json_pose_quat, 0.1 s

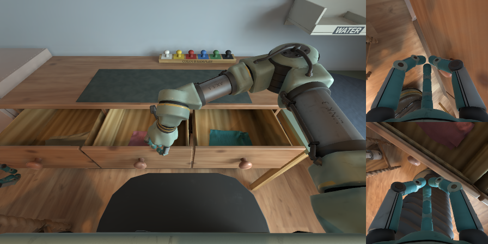R 366 96 883, 7 30 -95, 0 -95 -30, 7, tips 0 -11 146, 10 6 146, -10 5 146. L 306 716 747, 55 13 -82, 81 13 57, 7, tips 0 12 147, 10 -5 147, -10 -5 147. Base. Head 0 50. Camera 101 4 1350, 63 0 -77, 0 -100 0
{"right": {"position": [0.366, 0.096, 0.883], "rotation": [0.152, -0.988, 0.003, -0.033], "gripper": 0.007, "thumb": [0.000, -0.011, 0.146], "index": [0.010, 0.006, 0.146], "middle": [-0.010, 0.005, 0.146]}, "left": {"position": [0.306, 0.716, 0.747], "rotation": [0.178, 0.613, 0.732, 0.240], "gripper": 0.007, "thumb": [0.000, 0.012, 0.147], "index": [0.010, -0.005, 0.147], "middle": [-0.010, -0.005, 0.147]}, "base": [0.000, 0.000, 0.000], "head": [0.000, 0.880]}

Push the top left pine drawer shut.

{"right": {"position": [0.365, 0.096, 0.883], "thumb": [0.000, -0.011, 0.147], "index": [0.010, 0.006, 0.147], "middle": [-0.010, 0.006, 0.147]}, "left": {"position": [0.312, 0.717, 0.738], "rotation": [0.176, 0.606, 0.722, 0.284], "gripper": 0.008, "thumb": [0.000, 0.012, 0.146], "index": [0.010, -0.006, 0.147], "middle": [-0.011, -0.006, 0.147]}}
